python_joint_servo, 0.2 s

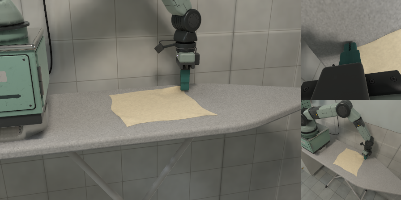R joints -20 68 -1 77 0 36 31, 535 158 898, 0 -2 -100, -18 -98 2, 2. Camera 182 -850 1248, 21 91 -35, 97 -23 -1
arm.servo_j([-0.357, 1.179, -0.019, 1.350, -0.006, 0.621, 0.533])
arm.gripper.move(0.002)

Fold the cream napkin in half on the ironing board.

arm.servo_j([-0.315, 1.127, 0.003, 1.396, -0.006, 0.621, 0.490])
arm.gripper.move(0.000)
